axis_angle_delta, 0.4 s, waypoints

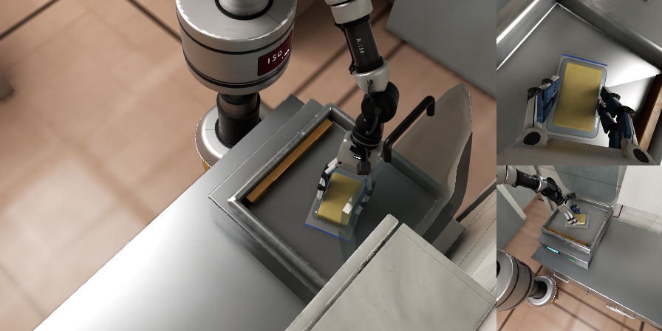R 591 -256 215, 17 -47 -86, -94 -34 0, 80. Camera 751 -750 1346, -30 32 -90, 73 69 0

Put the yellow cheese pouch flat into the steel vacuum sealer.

position: -0.4 0.7 4.4; rotation: 0.81 -0.57 0.12 0.2; gripper: 12.0
